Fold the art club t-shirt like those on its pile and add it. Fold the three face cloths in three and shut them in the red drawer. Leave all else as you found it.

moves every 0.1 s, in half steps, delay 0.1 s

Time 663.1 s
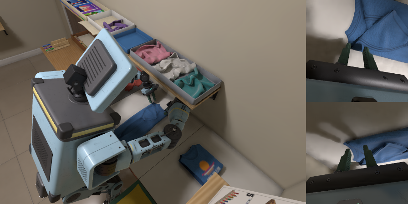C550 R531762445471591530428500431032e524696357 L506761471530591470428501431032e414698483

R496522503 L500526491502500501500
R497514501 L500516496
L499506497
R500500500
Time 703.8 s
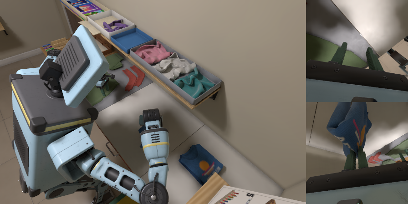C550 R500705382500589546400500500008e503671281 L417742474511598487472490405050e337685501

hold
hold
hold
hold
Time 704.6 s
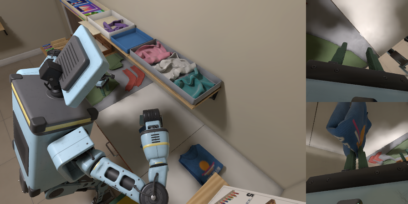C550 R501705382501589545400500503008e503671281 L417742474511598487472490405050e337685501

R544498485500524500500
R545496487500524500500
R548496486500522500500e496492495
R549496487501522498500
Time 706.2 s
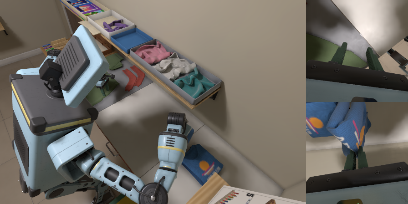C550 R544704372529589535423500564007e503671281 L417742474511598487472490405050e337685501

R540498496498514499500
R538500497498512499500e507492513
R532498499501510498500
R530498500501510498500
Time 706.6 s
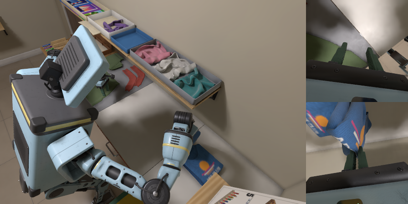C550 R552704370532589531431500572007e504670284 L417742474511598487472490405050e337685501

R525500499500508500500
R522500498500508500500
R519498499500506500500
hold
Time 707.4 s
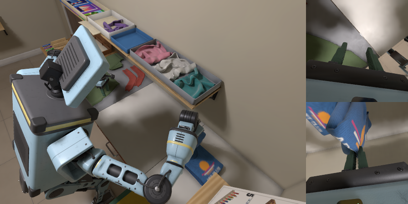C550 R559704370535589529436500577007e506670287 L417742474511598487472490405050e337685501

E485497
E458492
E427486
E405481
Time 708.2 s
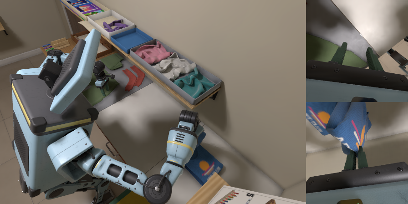C550 R559704370535589529436500577007e506670287 L417742474511598487472490405050e337685501

hold
hold
hold
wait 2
R504500496
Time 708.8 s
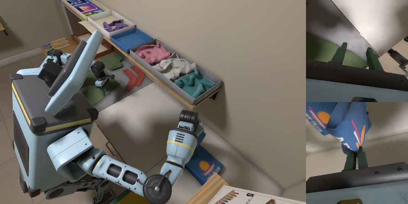C550 R559704370535589529436500577007e506670287 L417742474511598487472490405050e337685501

R508502492
R511504485
R513504483
R515506481500502500500
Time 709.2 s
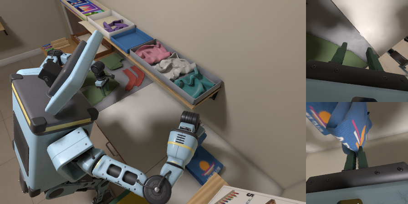C550 R561704369535589529436500577007e506670286 L417742474511598487472490405050e337685501

R517510477
R519512475
R517514475
R517516477
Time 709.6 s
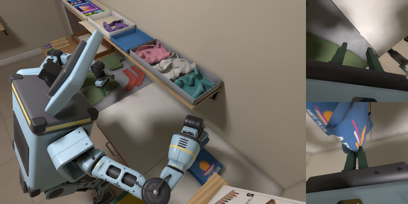C550 R565706364535589529437500578007e504671284 L417742474511598487472490405050e337685501

R519518477
R519520477
R517520477
R515520479
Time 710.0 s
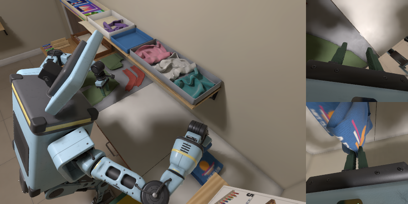C550 R569710359535589529437500578007e503672282 L417742474511598487472490405050e337685501

R515522481
R515524481
R515522481
R515522481
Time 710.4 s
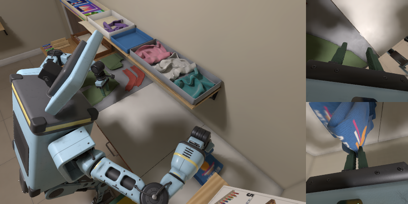C550 R572715355535589529437500578007e503673281 L417742474511598487472490405050e337685501

R515522481
R515524483
R513524483
R513526483
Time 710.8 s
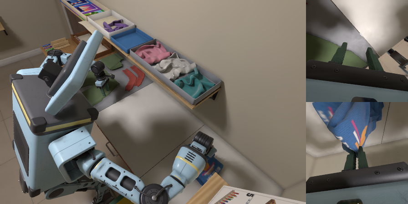C550 R575720351535589529437500578007e502674280 L417742474511598487472490405050e337685501

R513526483
R513526485
R511528485
R511524487
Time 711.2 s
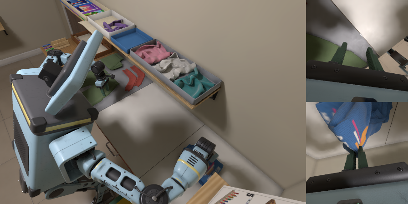C550 R579726347535589529437500578007e502676279 L417742474511598487472490405050e337685501

R510520490
R508516494
R504512494
R502506496
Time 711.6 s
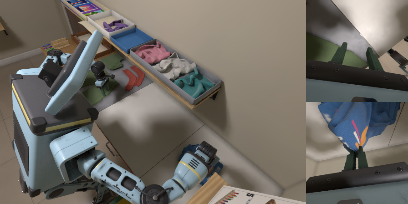C550 R580731345535589529437500578007e502677280 L417742474511598487472490405050e337685501

hold
hold
hold
R502506498
R506512492e500496500
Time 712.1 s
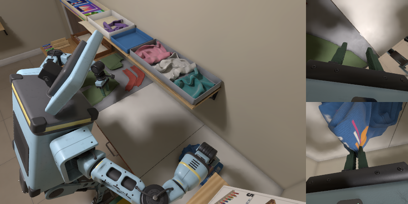C550 R581731344535589529437500578007e502677280 L417742474511598487472490405050e337685501

R509520488
R513522483
R511528483
R511526485
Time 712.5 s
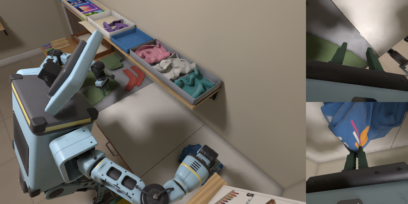C550 R583735342535589529437500578007e502677280 L417742474511598487472490405050e337685501

R511528487
R511530487
R509530488
R510530490
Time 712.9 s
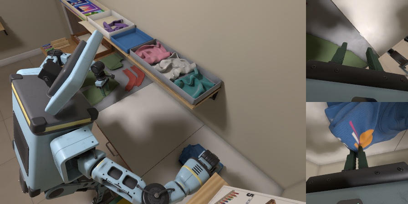C550 R585741339535589529437500578007e503679281 L417742474511598487472490405050e337685501

R510530492
R510530494
R510532492
R508532492
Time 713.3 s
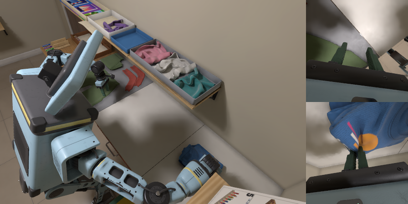C550 R587748337535589529437500578007e503681283 L417742474511598487472490405050e337685501

R504526494
R502518496
R502510498
hold
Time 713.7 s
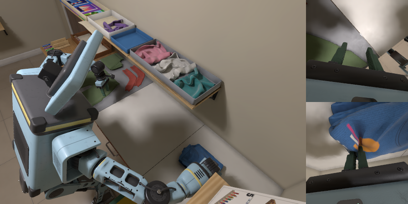C550 R588753336535589529437500578007e504684284 L417742474511598487472490405050e337685501

R500502500
hold
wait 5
R502502498498498500508
R504502496498498500521
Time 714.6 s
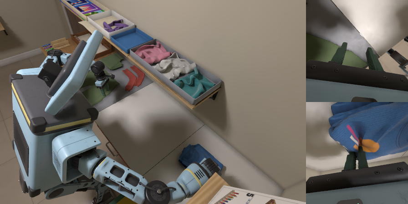C550 R588754336535589529437500578007e504684284 L417742474511598487472490405050e337685501

R506500494
R508498492500500500519
R508496490
R508492490500500500506
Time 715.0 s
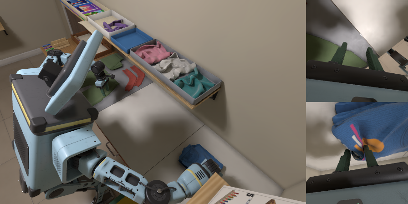C550 R590754334535589528436501577041e504684285 L417742474511598487472490405050e337685501

R502480490
R496466492
R488456491
R481450489
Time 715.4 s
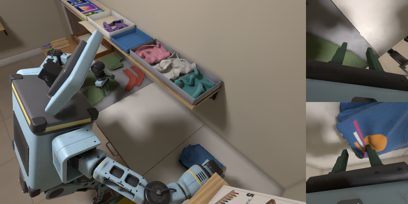C550 R589748332535589528436501577047e503682281 L417742474511598487472490405050e337685501

R471452489
R500500500
hold
hold
hold
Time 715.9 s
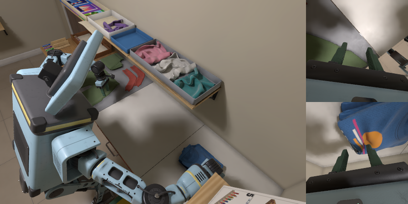C550 R588746332535589528436501577047e502681281 L417742474511598487472490405050e337685501

hold
R500498500496500498500
R502498500494500494500
R500496502490500490500
R498496502485500487500
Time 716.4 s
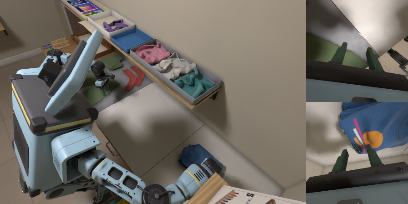C550 R588746331537589525436505577047e502681280 L417742474511598487472490405050e337685501

R494490504483500487500
R492486504483500487500
R486482509483500487500
R483480515483500487500
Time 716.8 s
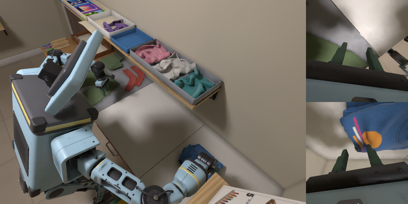C550 R587743332546587514438521575047e501680279 L417742474511598487472490405050e337685501

R477476521483500487500
R473476523485500489500
R469478523492500496500
R467482526496500502500
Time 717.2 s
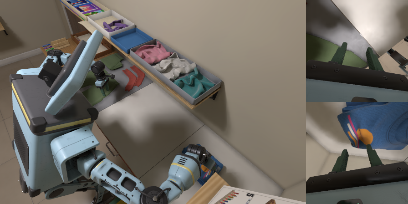C550 R582738337554584505440534572047e501679278 L417742474511598487472490405050e337685501

R461484528496502502500
R457486530496502502500
R459488528498500504500
R461490528498500504500
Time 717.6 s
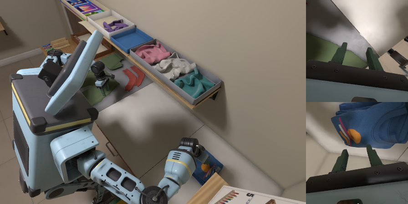C550 R573735343553585502440535572047e501678278 L417742474511598487472490405050e337685501

R467494524
R475496517
R486500509
hold
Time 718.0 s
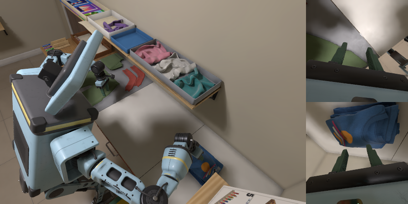C550 R567733347552586502440535572047e501678279 L417742474511598487472490405050e337685501

hold
R500500500
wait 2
Re500512502
Re500520502
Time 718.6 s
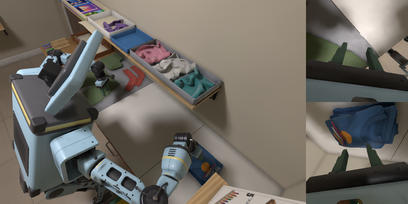C550 R567733347551586502440535572047e501678279 L417742474511598487472490405050e337685501

R500502500e498524502
R502498502500500500500e498526502
Re498530504
Re496526500
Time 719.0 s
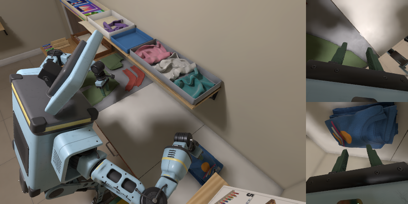C550 R567734347551586502439535572047e501683279 L417742474511598486472490405050e337685501

Re496526502
Re496528504
Re496530504
R500500500e496530506
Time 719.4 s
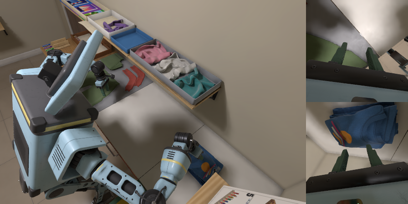C550 R567733347551586502439535572047e500689280 L417742474511598487472490405050e337685501

Re494534506
Re492536508
Re493540512
Re493542514
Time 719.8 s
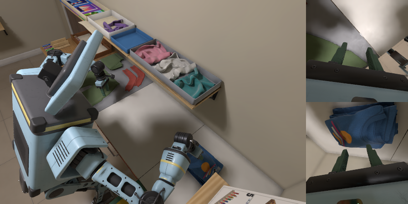C550 R567733347551586502439534572047e499696281 L417742474511598487472490405050e337685501

Re491546516
Re491548520
Re489550525
Re487552529
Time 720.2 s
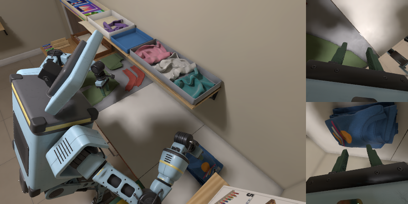C550 R567733347551586502439534572047e497705284 L417742474511598487472490405050e337685501

Re491536522
hold
hold
hold
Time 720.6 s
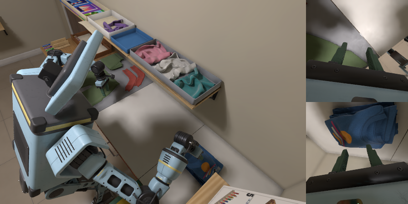C550 R567733347551586502439534572047e495713289 L417742474511598487472490405050e337685501

R502500498500506500506
R504502498502512502500
R506502498504518502500
R510502496506522500497
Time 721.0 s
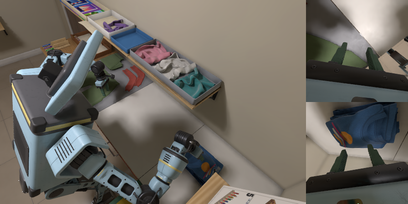C550 R567734347550586500444533576053e496713290 L417742474511598487472490405050e337685501

R512502495508528502500
R512502495508532502500
R512502497508534502500
R510502496508534502500
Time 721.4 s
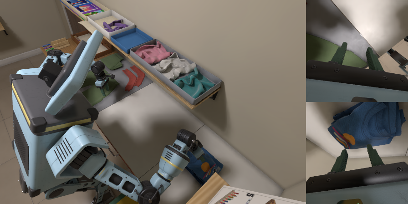C550 R570734346549587494461528588050e497715294 L417742474511598487472490405050e337685501

R512500495508534502500
R512500493508534502500
R512502495508534502500
R510504496508534500500
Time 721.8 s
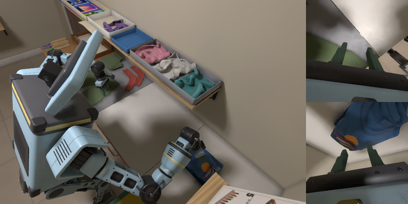C550 R572734345545588487485522596050e498716300 L417742474511598487472490405050e337685501

R510502498508534500500
R512502495508534502500
R512502495508534502500
R510502496508534502500
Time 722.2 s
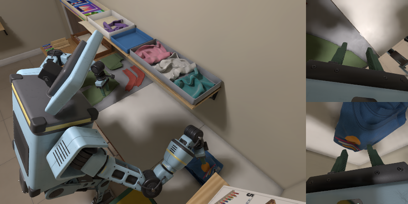C550 R575735344540590481510516598050e500717306 L417742474511598487472490405050e337685501

R510502496508534502500
R510502496508534502500
R508502498508534500500
R508502498508534500500
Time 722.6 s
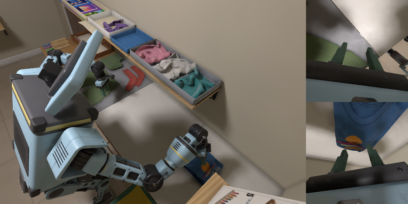C550 R577735343534591478535510593050e501716313 L417742474511598487472490405050e337685501

R508502498510534502500
R510502498508534502500
R510502498508534502500
R510500496508534502500
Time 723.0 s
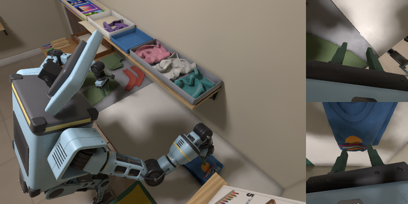C550 R578736343527593476558505581050e503714318 L417742474511598487472490405050e337685501

R510502496508530502500
R508502498506524500500
R506502500504518500500
R504500500504514500500
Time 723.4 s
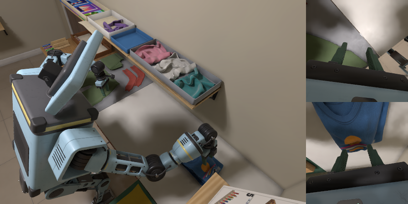C550 R580736342521595476574501567050e504711323 L417742474511598487472490405050e337685501

R502500500502508500500
hold
hold
R502502502502506498500
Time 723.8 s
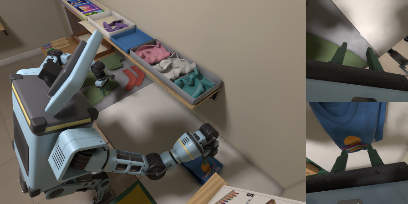C550 R581736342519595476577500564050e505710324 L417742474511598487472490405050e337685501

R504502500506512498500
R508502500510516498500
R510500500512520495500
R512502499512524495500
